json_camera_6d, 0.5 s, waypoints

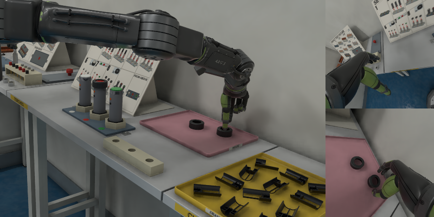R 192 39 1145, -7 95 31, 23 -29 93, 57, tips 15 11 124, 24 83 126, 6 83 125, -10 40 66, -22 39 60. L -565 -212 1316, -6 95 30, -46 24 -85, 96, tips 15 12 123, 21 -106 124, 4 -106 125, -13 -107 122, -28 -104 102. Base. Camera 422, 7 -95 -31
{"right": {"position": [0.192, 0.039, 1.145], "rotation": [-0.972, -0.134, 0.194, 0.226, -0.287, 0.931], "gripper": 0.057, "thumb": [0.015, 0.011, 0.124], "index": [0.024, 0.083, 0.126], "middle": [0.006, 0.083, 0.125], "ring": [-0.010, 0.040, 0.066], "little": [-0.022, 0.039, 0.060]}, "left": {"position": [-0.565, -0.212, 1.316], "rotation": [0.885, 0.196, -0.423, -0.462, 0.242, -0.853], "gripper": 0.096, "thumb": [0.015, 0.012, 0.123], "index": [0.021, -0.106, 0.124], "middle": [0.004, -0.106, 0.125], "ring": [-0.013, -0.107, 0.122], "little": [-0.028, -0.104, 0.102]}, "base": [0.000, 0.000, 0.000]}

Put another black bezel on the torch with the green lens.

{"right": {"position": [0.189, 0.057, 1.154], "rotation": [-0.973, -0.132, 0.187, 0.218, -0.287, 0.933], "gripper": 0.057, "thumb": [0.015, 0.011, 0.124], "index": [0.024, 0.082, 0.126], "middle": [0.006, 0.082, 0.125], "ring": [-0.010, 0.040, 0.066], "little": [-0.022, 0.039, 0.060]}, "left": {"position": [-0.565, -0.212, 1.316], "rotation": [0.885, 0.196, -0.423, -0.462, 0.242, -0.853], "gripper": 0.096, "thumb": [0.015, 0.012, 0.123], "index": [0.021, -0.106, 0.124], "middle": [0.004, -0.106, 0.125], "ring": [-0.013, -0.107, 0.122], "little": [-0.028, -0.104, 0.102]}, "base": [0.000, 0.000, 0.000]}
